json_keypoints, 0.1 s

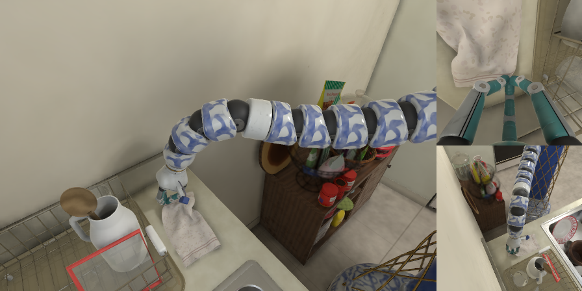R 980 -10 961, 34 5 -94, 93 9 35, 0, tips 0 -7 148, 5 5 148, -5 4 146. Camera 733 441 1573, 12 -76 -64, -99 -12 -4
{"arm": {"points": [939.0, -15.8, 1073.6, 971.0, -10.5, 957.6, 989.7, -8.8, 964.6], "thumb": [0.0, -7.2, 148.1], "index": [4.6, 5.2, 147.9], "middle": [-5.3, 4.1, 146.5]}}

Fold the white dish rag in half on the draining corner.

{"arm": {"points": [941.8, -18.5, 1072.6, 953.5, -15.6, 949.1, 1012.6, -10.3, 971.0], "thumb": [0.0, 24.0, 125.9], "index": [-29.9, -17.6, 114.1], "middle": [26.3, -15.0, 116.8]}}
